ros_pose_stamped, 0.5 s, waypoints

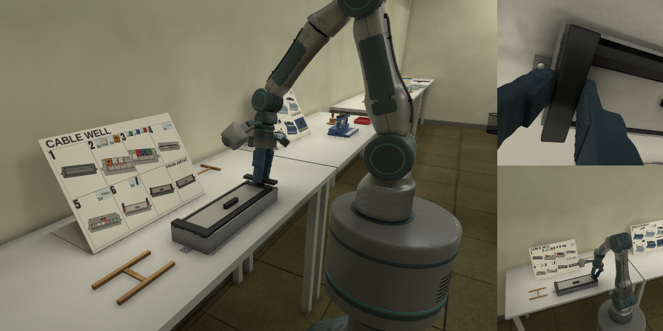R 377 155 72, -5 20 -98, -22 95 21, 25. Base. Camera -299 871 469, 67 -66 -34, -70 -71 0
pose: {position: {x: 0.3770, y: 0.1549, z: 0.0716}, orientation: {x: 0.114, y: -0.988, z: -0.103, w: 0.012}}
gripper: {position: 0.0250}
base: {forward: 0.0000, left: 0.0000, turn_left: 0.000}

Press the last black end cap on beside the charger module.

pose: {position: {x: 0.3766, y: 0.1537, z: 0.0615}, orientation: {x: 0.113, y: -0.988, z: -0.103, w: 0.011}}
gripper: {position: 0.0095}
base: {forward: 0.0001, left: -0.0002, turn_left: 0.000}
